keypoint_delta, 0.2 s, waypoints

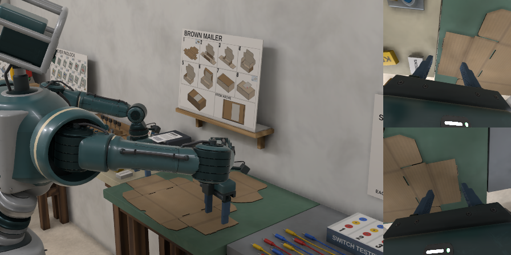R 56 729 1479, -4 100 6, 57 7 -82, 67. L -192 730 1837, 4 100 -6, 57 -7 -82, 67. Base. Camera 768, -1 30 95, 100 2 0

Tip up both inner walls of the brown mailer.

R501524495501499503501501503 L508523492500501501501501501 B500500500
